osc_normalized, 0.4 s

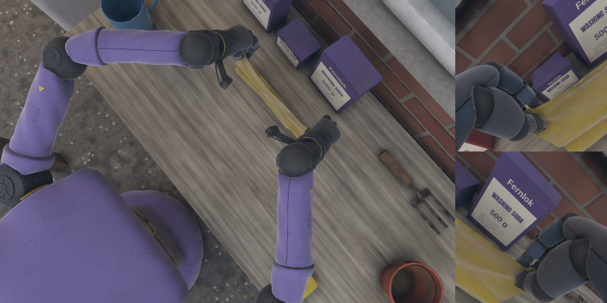R 732 -93 162, 9 0 -100, 100 0 9, 0, tips 17 26 105, 26 39 106, 7 39 106. L 726 170 162, 10 0 -99, -99 0 -10, 0, tips 17 -32 106, 26 -44 107, 7 -44 107. Camera 472 -88 1041, 8 11 -99, 77 -64 -1

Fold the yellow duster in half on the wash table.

[0.001, 0.000, 0.001, 0.000, 0.000, 0.000, 1.00, 0.000, 0.000, 0.000, 0.000, 0.000, 0.000, 0.000, 0.000, 0.000, -0.001, 0.001, 0.006, 0.000, -0.008, 0.001, 1.00, 0.000, 0.000, 0.000, 0.000, 0.000, 0.000, 0.000, 0.000, 0.000]
